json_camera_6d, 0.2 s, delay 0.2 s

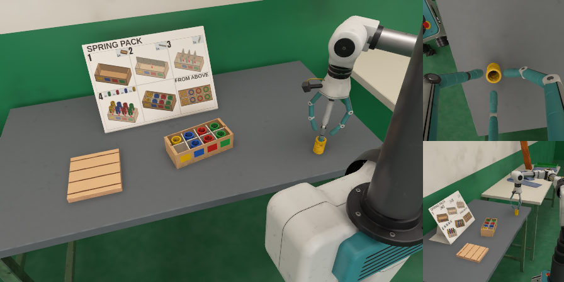R 340 -25 963, 3 74 67, 43 -62 66, 42, tips 0 -27 199, 24 14 200, -24 14 200. Base. Camera 713, -3 -74 -67
{"arm": {"position": [0.340, -0.025, 0.963], "rotation": [-0.904, -0.263, 0.337, 0.426, -0.616, 0.663], "gripper": 0.042, "thumb": [0.000, -0.027, 0.199], "index": [0.024, 0.014, 0.200], "middle": [-0.024, 0.014, 0.200]}, "base": [0.000, 0.000, 0.000]}

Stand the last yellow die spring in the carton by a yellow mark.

{"arm": {"position": [0.341, -0.013, 0.975], "rotation": [-0.904, -0.263, 0.337, 0.426, -0.616, 0.663], "gripper": 0.042, "thumb": [0.000, -0.028, 0.199], "index": [0.024, 0.014, 0.199], "middle": [-0.024, 0.014, 0.200]}, "base": [0.000, 0.000, 0.000]}
